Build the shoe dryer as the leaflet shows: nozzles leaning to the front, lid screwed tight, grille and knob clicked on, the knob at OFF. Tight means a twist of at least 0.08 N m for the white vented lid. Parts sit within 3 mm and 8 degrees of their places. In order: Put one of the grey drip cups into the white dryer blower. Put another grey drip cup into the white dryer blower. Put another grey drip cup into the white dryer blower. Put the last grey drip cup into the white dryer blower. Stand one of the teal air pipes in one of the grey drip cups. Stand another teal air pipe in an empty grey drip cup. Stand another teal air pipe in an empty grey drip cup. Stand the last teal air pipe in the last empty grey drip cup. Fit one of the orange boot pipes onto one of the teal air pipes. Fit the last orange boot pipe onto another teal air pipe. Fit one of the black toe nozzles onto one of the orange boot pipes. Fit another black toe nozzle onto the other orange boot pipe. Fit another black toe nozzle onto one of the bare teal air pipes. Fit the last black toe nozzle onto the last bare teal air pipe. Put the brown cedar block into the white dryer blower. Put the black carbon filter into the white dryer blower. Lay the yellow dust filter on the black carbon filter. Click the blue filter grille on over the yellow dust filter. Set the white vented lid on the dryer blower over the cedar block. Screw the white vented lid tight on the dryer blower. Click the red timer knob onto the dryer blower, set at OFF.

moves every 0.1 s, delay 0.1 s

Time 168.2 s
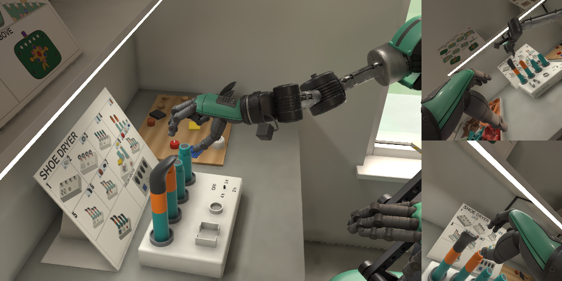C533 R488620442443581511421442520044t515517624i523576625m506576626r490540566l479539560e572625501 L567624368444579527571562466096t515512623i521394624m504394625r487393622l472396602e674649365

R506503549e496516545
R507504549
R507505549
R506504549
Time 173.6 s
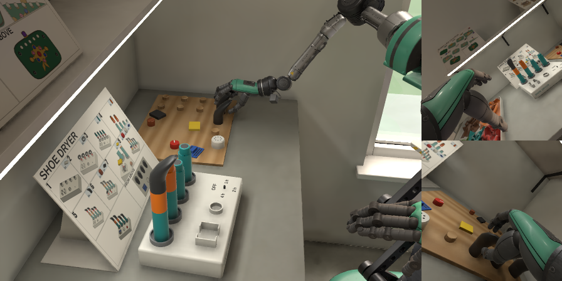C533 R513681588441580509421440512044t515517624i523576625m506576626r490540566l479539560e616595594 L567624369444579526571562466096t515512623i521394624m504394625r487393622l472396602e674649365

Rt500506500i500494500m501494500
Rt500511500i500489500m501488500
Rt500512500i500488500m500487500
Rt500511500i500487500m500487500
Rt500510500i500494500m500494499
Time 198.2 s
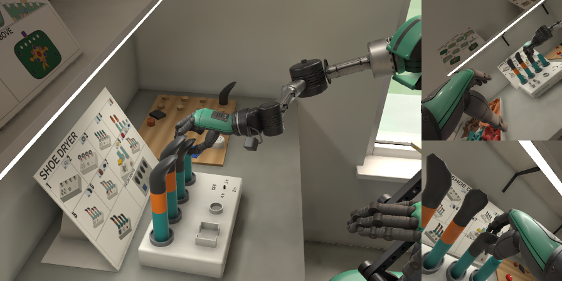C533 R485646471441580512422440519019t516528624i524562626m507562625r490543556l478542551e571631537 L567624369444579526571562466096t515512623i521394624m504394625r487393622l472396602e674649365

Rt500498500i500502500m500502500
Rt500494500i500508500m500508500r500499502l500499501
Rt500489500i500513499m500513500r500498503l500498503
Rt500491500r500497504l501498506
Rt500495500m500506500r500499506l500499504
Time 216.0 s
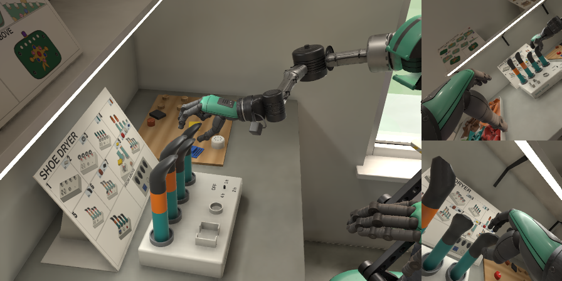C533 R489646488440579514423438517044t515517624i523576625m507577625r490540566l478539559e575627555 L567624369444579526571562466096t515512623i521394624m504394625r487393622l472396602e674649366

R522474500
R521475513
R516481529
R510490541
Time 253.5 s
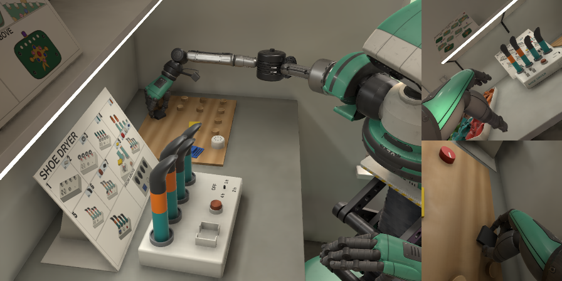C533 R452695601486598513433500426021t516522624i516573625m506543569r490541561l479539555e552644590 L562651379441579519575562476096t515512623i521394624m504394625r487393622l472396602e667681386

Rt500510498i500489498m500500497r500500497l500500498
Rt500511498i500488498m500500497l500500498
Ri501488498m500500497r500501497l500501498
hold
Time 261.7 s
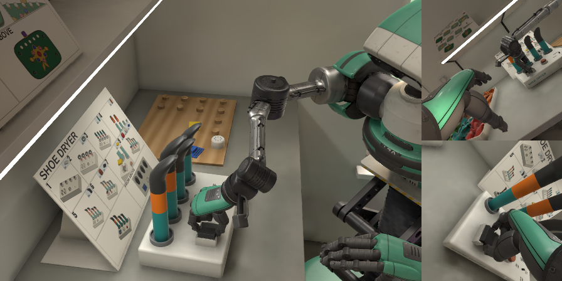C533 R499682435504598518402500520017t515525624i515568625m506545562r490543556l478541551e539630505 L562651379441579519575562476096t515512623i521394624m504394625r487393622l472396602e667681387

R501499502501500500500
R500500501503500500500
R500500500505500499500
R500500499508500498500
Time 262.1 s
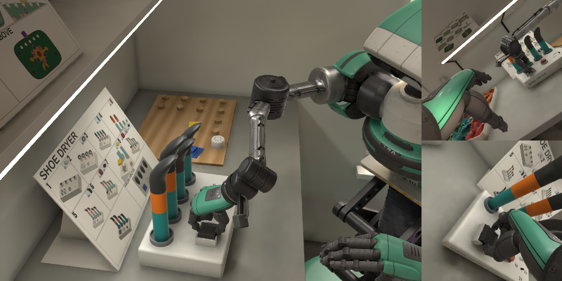C533 R499681435504598520402500520017t515525624i515568625m506545562r490543556l478541551e539630505 L562651379441579519575562476096t515512623i521394624m504394625r487393622l472396602e667681387

R500501499507500499500
R500502499
R500502500500500500500
R500501501498500500500
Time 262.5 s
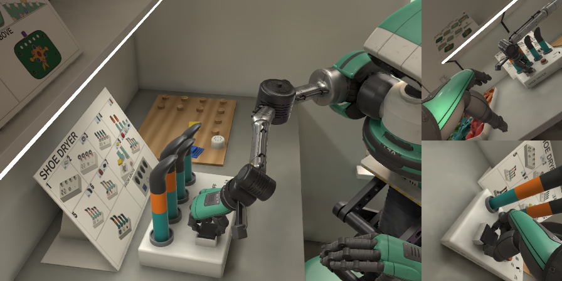C533 R499682435506596528402500520017t515525624i515568625m506545562r490543556l478541551e542631500 L562651379441579519575562476096t515512623i521394624m504394625r487393622l472396602e667681387

R500501501496500501500
R501501501495500501500
R501501501495500501500
R500501501496500501500
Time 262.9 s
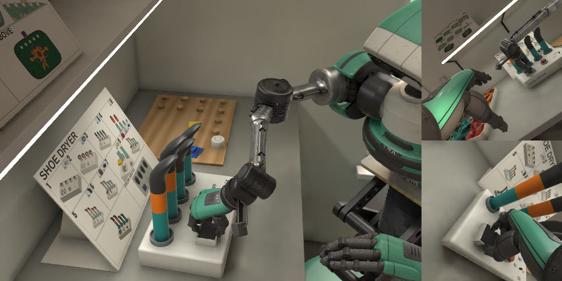C533 R499683435505597523402500520017t515525624i515568625m506545562r490543556l478541551e540631502 L562651379441579519575562476096t515512623i521394624m504394625r487393622l472396602e667681387

R500502501497500500500
R500503501498500500500
R500503501498500500500
R500503501
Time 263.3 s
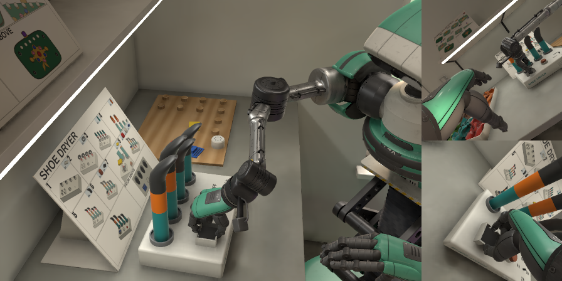C533 R499683435504598519402500520017t515525624i515568625m506545562r490543556l478541551e539631505 L562651379441579519575562476096t515512623i521394624m504394625r487393622l472396602e667681387

hold
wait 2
Rt501507499i501493499
Rt500502500i500498500
Rt500499500i500501500
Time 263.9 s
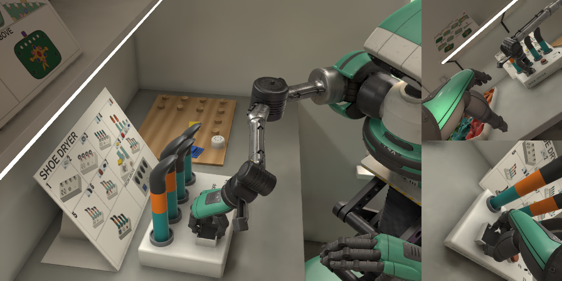C533 R499684435504598518402500520017t515525624i515568625m506545562r490543556l478541551e539632506 L562651379441579519575562476096t515512623i521394624m504394625r487393622l472396602e667681387

Rt500499500i500501500
Rt500498500i500502500
Rt500498500i500503500
Rt500492500i500508500m500499503r500499502l500499501
Rt500487500i500514500m500499506r500498504l501497503
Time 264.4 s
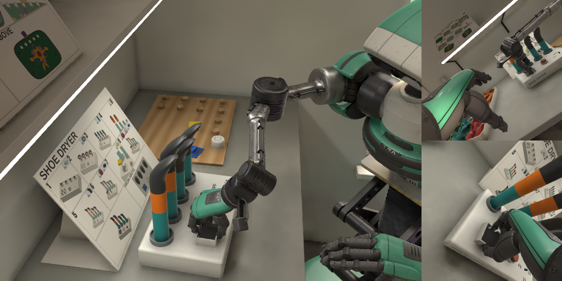C533 R499684435504598518402500520020t515523624i515570625m506545562r490543556l478541551e539632506 L562651379441579519575562476096t515512623i521394624m504394625r487393622l472396602e667681387

Rt500486500i500515500r500499503l500498505
R499500500t500492500i500512500m500500506r500499506
Rt500499500i500508500m500500505l500500502
R500500500t500502500m500499505r500499505l500501503
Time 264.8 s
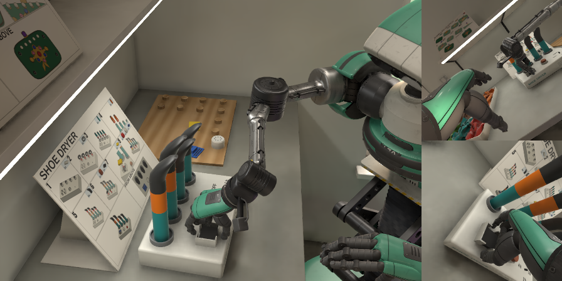C533 R499684435504598518402500520041t515509624i515585625m506544569r490541561l478539555e539632506 L562651379441579519575562476096t515512623i521394624m504394625r487393622l472396602e667681387

Ri501501500r500500502
Rt500503500i500498500r500500502l501500503
Rt501508500i501491501m500500499r500500499l501500501
Rt501512499i501487500m500500497r500500497l501500498
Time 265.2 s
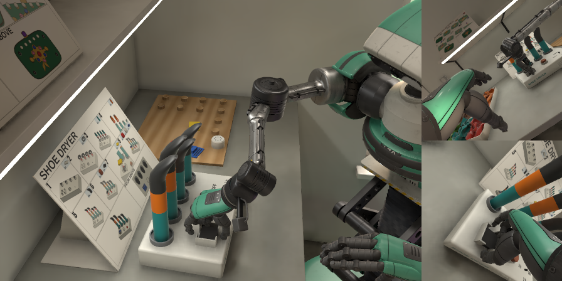C533 R499684435504598518402500520039t515511624i515588625m506543574r490540565l479539559e539632506 L562651379441579519575562476096t515512623i521394624m504394625r487393622l472396602e667681387

Rt501512499i501487500
R501500500t500495500i500499500m500500499r500500499l501500500
R501497500t499491501m500500503r500500502l500500502
R500500500t499490501i499504500
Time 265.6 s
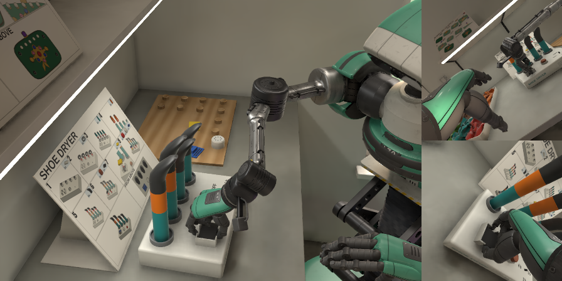C533 R499684435504598518402500520029t516518624i515579625m506543571r490540563l479540557e539632506 L562651379441579519575562476096t515512623i521394624m504394625r487393622l472396602e667681387

Rt500496500r500500502l500500502
Rt500499500r500500502
hold
hold
R500496500
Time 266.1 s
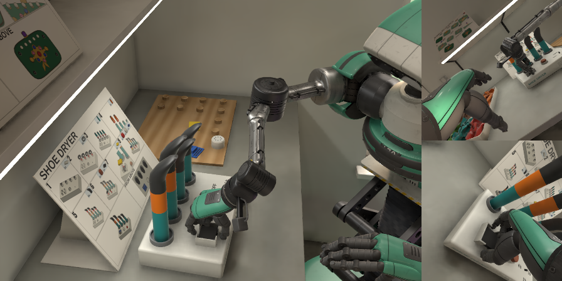C533 R499684435504598518402500520036t515511624i515582625m506543574r490540566l479540560e539632506 L562651379441579519575562476096t515512623i521394624m504394625r487393622l472396602e667681387

R500492500
R500485500
R501479501
R504473507
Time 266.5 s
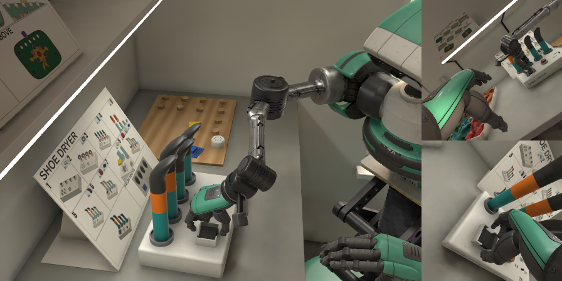C533 R499680435504598518402500520036t515511624i515582625m506543574r490540566l479540560e539631506 L562651379441579519575562476096t515512623i521394624m504394625r487393622l472396602e667681387

R507472516
R511479530
R514489540e486486542
R516493545e490477546
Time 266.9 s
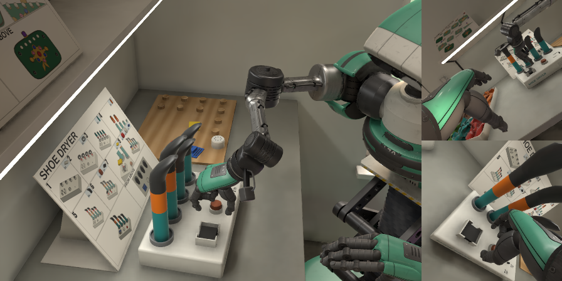C533 R503670443503598518402500520036t515511624i515582625m506543574r490540566l479540560e536626513 L562651379441579519575562476096t515512623i521394624m504394625r487393622l472396602e667681387

R516494546e496470546
R516494546500499500500e499474547
R515497548499499499500e499487549
R512498548498498499500
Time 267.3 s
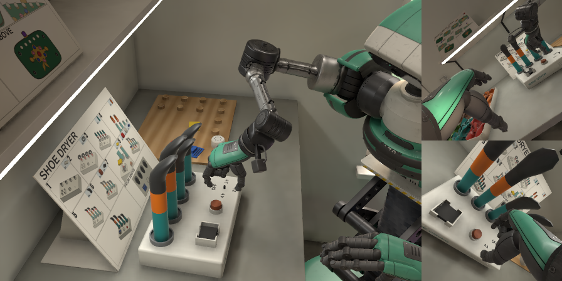C533 R510668462502599517402499518036t515511624i515582625m506543574r490540566l479540560e533616533 L562651379441579519575562476096t515512623i521394624m504394625r487393622l472396602e668680387

R509498548498497499500
R509498548497496500500
R509499548496495500500
R509499549496494500500
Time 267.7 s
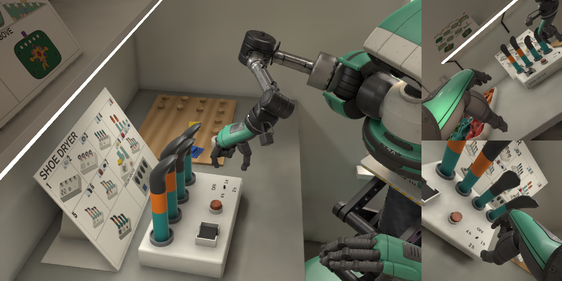C533 R514667482501599512401500514036t515511624i515582625m506543574r490540566l479540560e535617556 L562651379441579519575562476096t515512623i521394624m504394625r487393622l472396602e667681387

R508499549496494500500
R506501548496495500500
R504502547496495500500
R501502548496496499500
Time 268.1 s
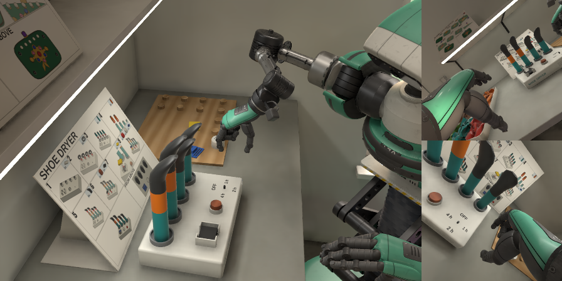C533 R517667502500600505400500505036t515511624i515582625m506543574r490540566l479540560e545624581 L562651379441579519575562476096t515512623i521394624m504394625r487393622l472396602e667681387

R497503549497497500500
R492505548498497500500
R489506546499498500500
R485507545499499500500e543522522
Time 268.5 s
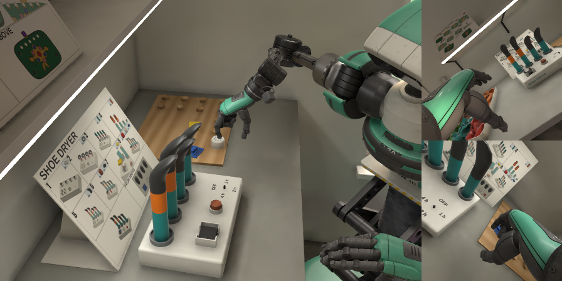C533 R516669522500600501400500500036t515511624i515582625m506543574r490540566l479540560e565635601 L562651379441579519575562476096t515512623i521394624m504394625r487393622l472396602e667681387

R483508544e539520517
R481509543e534516513
R480509543500500500500e529512508
R481510544
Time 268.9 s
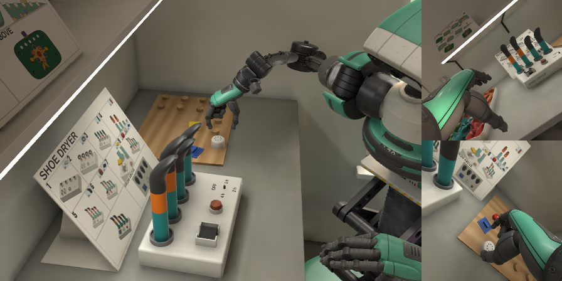C533 R508673541500600500400500500036t515511624i515582625m506543574r490540566l479540560e581643608 L562651379441579519575562476096t515512623i521394624m504394625r487393622l472396602e667681386

R481509544
R482511545
R480509544e515507502
R480508543e510507501
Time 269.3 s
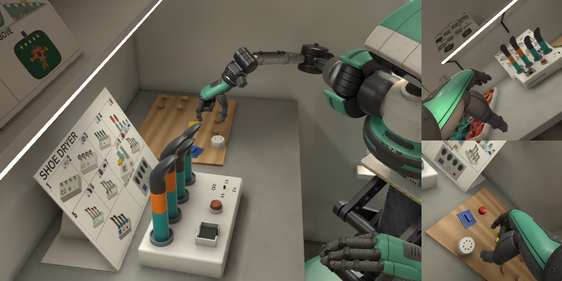C533 R501677560500600500400500499036t515511624i515582625m506543574r490540566l479540560e591646610 L562651379441579519575562476096t515512623i521394624m504394625r487393622l472396602e668680387

R480508542e505504500
R480510538e501501500
R481513532e499499500
R484518519e495499499
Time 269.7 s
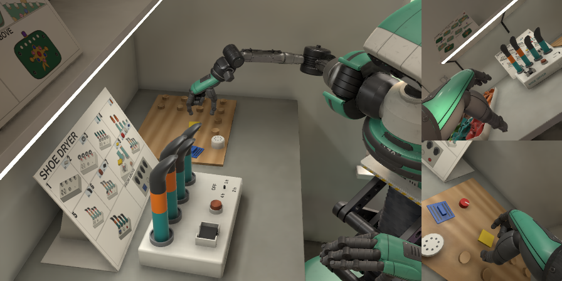C533 R492681577500600500400500499036t515511624i515582625m506543574r490540566l479540560e594648610 L562651379441579519575562476096t515512623i521394624m504394625r487393622l472396602e667681386

R486517508e493498499
R490513502e493498499
R495509500
R497503499
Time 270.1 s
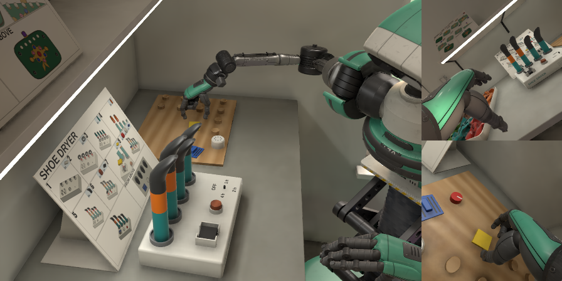C533 R487688580500600500400500499036t515511624i515582625m506543574r490540566l479540560e591647610 L562651379441579519575562476096t515512623i521394624m504394625r487393622l472396602e667681387

hold
hold
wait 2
R500501500
R501502500t500501500i500499500
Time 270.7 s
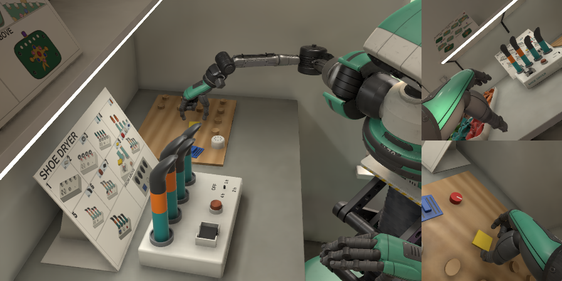C533 R487688580500600500400500500036t515511624i515582625m506543574r490540566l479540560e591647610 L562651379441579519575562476096t515512623i521394624m504394625r487393622l472396602e667681386

R501504500
R501505500
R500505500
R500505500
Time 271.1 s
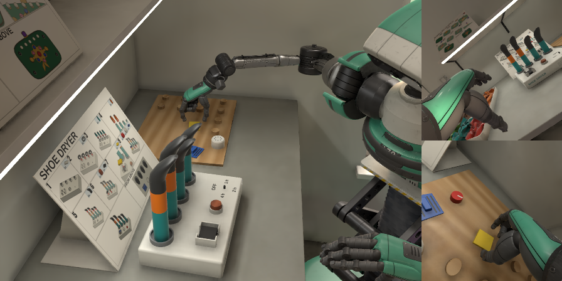C533 R487690580500600500400500500035t515512624i515581625m506543574r490540566l479540560e591647610 L562651379441579519575562476096t515512623i521394624m504394625r487393622l472396602e667681386

R500505500t500501500i500499500
R500505500
R500506500
R501506500
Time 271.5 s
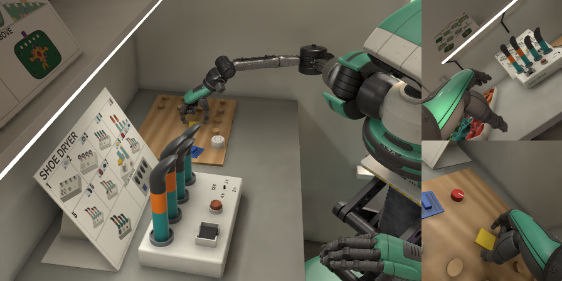C533 R487692580500600500400500500034t515513624i515581625m506543574r490540566l479540560e591647610 L562651379441579519575562476096t515512623i521394624m504394625r487393622l472396602e667681386

R501506500
R500505500
R500504501
hold
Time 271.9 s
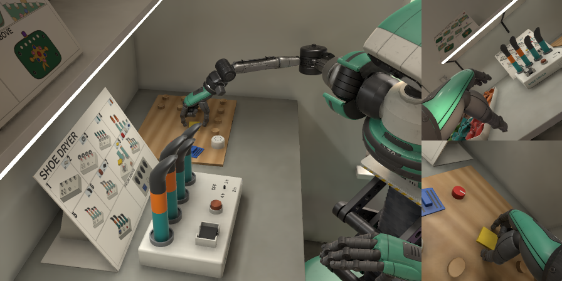C533 R487695580500600500400500500034t515513624i515581625m506543574r490540566l479540560e591647610 L562651379441579519575562476096t515512623i521394624m504394625r487393622l472396602e667681386

hold
hold
Rt500503500i500496500
Rt500509500i500490500
Rt500511500i500488500
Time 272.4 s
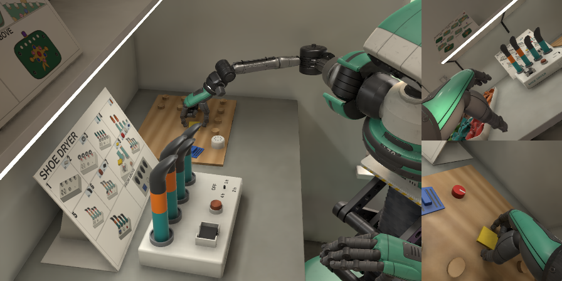C533 R487695580500600500400500500032t515514624i515579625m506543574r490540566l479540560e591647610 L562651379441579519575562476096t515512623i521394624m504394625r487393622l472396602e667681386

Rt500511500i500493500
Rt500503499i501496499r500500499l500500499
R500500500t500506498i501492498m500500497r500500497l500500497
Rt501507498i502489498
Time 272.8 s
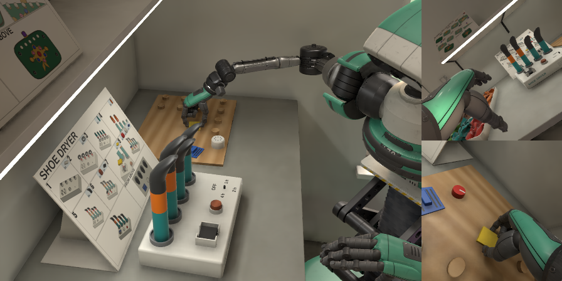C533 R487695580500600500400500500022t515521625i515573625m506543574r490540566l479540559e591647610 L562651379441579519575562476096t515512623i521394624m504394625r487393622l472396602e667681386

Rt501510498m500500497r500500497
Rm500500497r500500497l501501498
Rm500500497l501501498
Rm500500497r500500497l501501498
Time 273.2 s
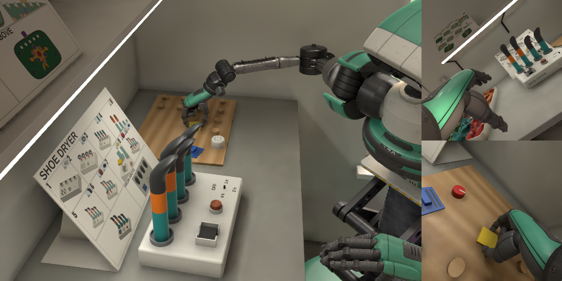C533 R487695580500600500400500500022t515521624i516571625m506543570r490540562l479540556e591647610 L562651379441579519575562476096t515512623i521394624m504394625r487393622l472396602e667681386

R500499500i500490498m500500497r500500497l500500498
R500496500
R500491500m500500497r500501497l500500498
R500484500
